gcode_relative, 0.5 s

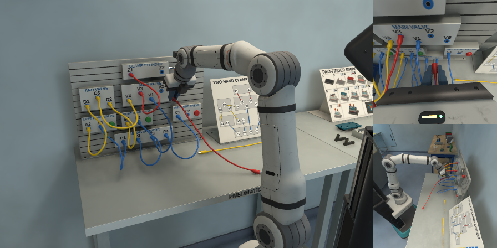R 474 -427 266, 41 -47 -78, -75 -67 0, 13. Base. Camera 149 679 606, 22 -90 -37, -97 -24 0

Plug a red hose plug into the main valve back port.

G91 G1 X26.8 Y-16.6 Z5.7 A-0.5 B-0.6 C-4.3 S0.0
